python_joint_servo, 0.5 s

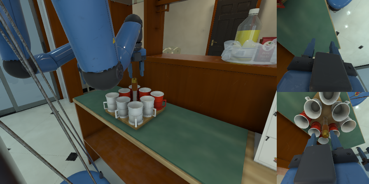R joints -29 9 112 0 -114 148, 444 -18 235, 11 6 -99, -86 50 -7, 48. L joints 18 -11 120 0 -108 -144, 346 302 156, 1 0 -100, -81 58 -1, 50. Torso joints 711. Base. Camera -3 -444 393, 68 63 -38, 67 -74 -2
right.servo_j([-0.498, 0.161, 1.958, -0.001, -1.990, 2.588])
right.gripper.move(0.048)
left.servo_j([0.317, -0.198, 2.099, 0.004, -1.893, -2.506])
left.gripper.move(0.050)
torso.move(0.711)
base.move(0.000, 0.000, 0.000)

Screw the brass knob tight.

right.servo_j([-0.233, -0.092, 2.246, -0.005, -1.957, 2.315])
left.servo_j([0.318, -0.198, 2.097, 0.005, -1.893, -2.506])
